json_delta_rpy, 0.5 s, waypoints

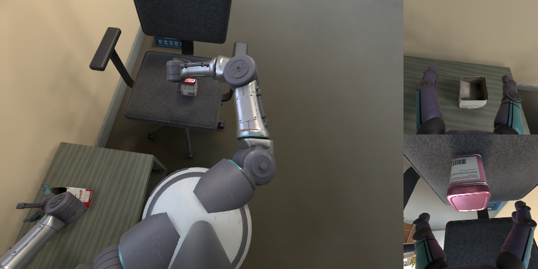R 467 -275 204, 40 -39 -83, 71 71 0, 83, tips 0 -61 89, 8 60 90, -8 59 90. L 324 360 244, 59 65 -47, 74 -67 0, 83, tips 0 50 96, 8 -49 97, -8 -49 97. Camera 25 -33 814, 29 -22 -93, -60 -80 0

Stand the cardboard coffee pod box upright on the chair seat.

{"right": {"position": {"x": -55.7, "y": -13.9, "z": 101.6}, "rotation": {"roll": -0.3, "pitch": 0.3, "yaw": 13.9}, "thumb": {"thumb_x": 0.0, "thumb_y": 0.2, "thumb_z": -0.5}, "index": {"index_x": 0.0, "index_y": 0.0, "index_z": -0.4}, "middle": {"middle_x": 0.0, "middle_y": 0.0, "middle_z": -0.2}}, "left": {"position": {"x": -0.1, "y": 0.1, "z": -0.1}}}
